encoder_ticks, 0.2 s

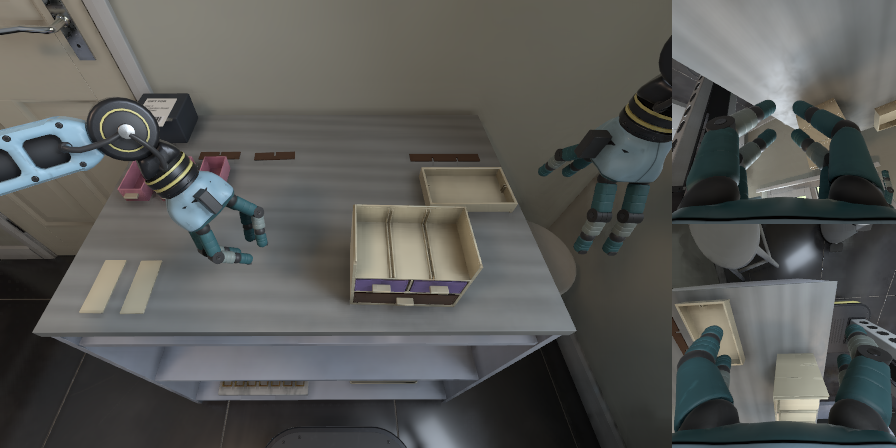R joints 86 75 -72 111 -86 103 39, 427 -345 178, 1 0 -100, -100 5 -1, 112, tips 19 -71 129, 19 71 129, -19 71 129, -19 -71 129. L joints 94 62 -98 115 -65 69 10, 401 138 112, -14 -46 -88, 81 -57 17, 17, tips 18 16 131, 19 -16 131, -19 -16 131, -19 16 131. Torso joints 626. Base. Head 0 53. Camera 128 -1 528, 60 0 -80, 0 -100 0
3028,2901,1228,3306,1066,3224,2486,112,19,-71,129,19,71,129,-19,71,129,-19,-71,129,3122,2750,931,3354,1303,2836,2162,17,18,16,131,19,-16,131,-19,-16,131,-19,16,131,626,0,0,2048,2047,2648

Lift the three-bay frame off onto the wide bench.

3028,2901,1228,3306,1066,3224,2486,112,19,-71,128,19,72,128,-19,71,128,-19,-71,129,3067,2742,940,3335,1368,2745,2198,17,18,16,131,19,-17,131,-19,-16,131,-19,17,131,626,0,0,2048,2047,2648
